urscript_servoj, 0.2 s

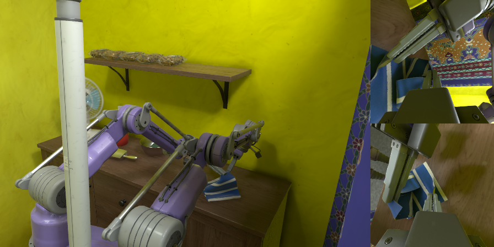R joints -2 71 96 18 103 -95, 645 -75 851, -31 29 -91, 95 20 -26, 2. L joints -4 63 126 73 100 -16, 570 -89 897, -26 -93 -27, -22 -22 95, 3. Torso joints 327. Camera -427 -512 1508, 80 50 -34, 53 -85 2
servoj([-0.0420, 1.2313, 1.6732, 0.3167, 1.7955, -1.6640]) # right
rq_move(249) # right
servoj([-0.0682, 1.0999, 2.1962, 1.2700, 1.7495, -0.2826]) # left
rq_move(247) # left
set_torso([0.327])

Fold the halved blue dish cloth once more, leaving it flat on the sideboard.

servoj([-0.0506, 1.1884, 1.7120, 0.2840, 1.7082, -1.7379]) # right
rq_move(244) # right
rq_move(243) # left
